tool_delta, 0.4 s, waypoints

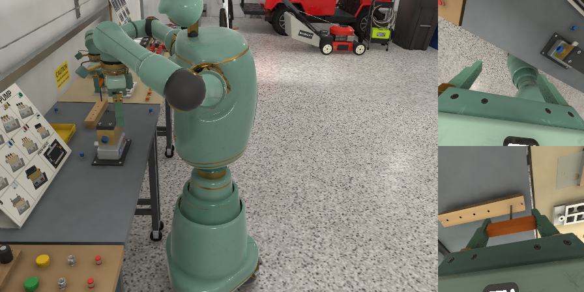R -518 609 1609, 0 100 1, -4 -1 100, 79. L -268 445 969, 0 100 0, -30 0 95, 110. Base. Camera 1567, 2 49 87, 100 -4 0

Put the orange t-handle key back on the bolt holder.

R500500510500500500490 L500500500 B500500500
